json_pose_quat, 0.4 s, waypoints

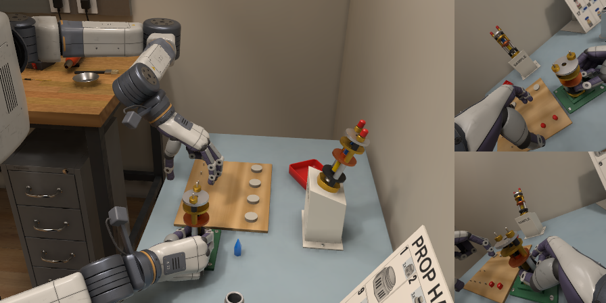R 539 -107 864, 5 93 -36, 99 -1 12, 7, tips 22 31 124, 17 63 125, 6 43 72, -10 40 64, -21 39 58. L 509 23 913, 3 0 -100, -100 3 -3, 76, tips 15 -1 124, 24 -90 125, 6 -94 126, -10 -40 66, -21 -39 59. Base. Camera 677 -840 1475, -9 86 -50, 99 11 1
{"right": {"position": [0.539, -0.107, 0.864], "rotation": [0.363, -0.561, -0.603, -0.436], "gripper": 0.007, "thumb": [0.022, 0.031, 0.124], "index": [0.017, 0.063, 0.125], "middle": [0.006, 0.043, 0.072], "ring": [-0.010, 0.040, 0.064], "little": [-0.021, 0.039, 0.058]}, "left": {"position": [0.509, 0.023, 0.913], "rotation": [0.009, -0.697, 0.717, -0.010], "gripper": 0.076, "thumb": [0.015, -0.001, 0.124], "index": [0.024, -0.090, 0.125], "middle": [0.006, -0.094, 0.126], "ring": [-0.010, -0.040, 0.066], "little": [-0.021, -0.039, 0.059]}, "base": [0.000, 0.000, 0.000]}

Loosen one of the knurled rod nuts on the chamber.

{"right": {"position": [0.539, -0.106, 0.851], "rotation": [0.364, -0.566, -0.604, -0.426], "gripper": 0.008, "thumb": [0.015, 0.030, 0.124], "index": [0.015, 0.063, 0.125]}, "left": {"position": [0.516, 0.007, 0.952], "rotation": [0.007, -0.547, 0.837, -0.008], "gripper": 0.041, "thumb": [0.015, -0.019, 0.124], "index": [0.024, -0.070, 0.125], "middle": [0.006, -0.074, 0.126]}}
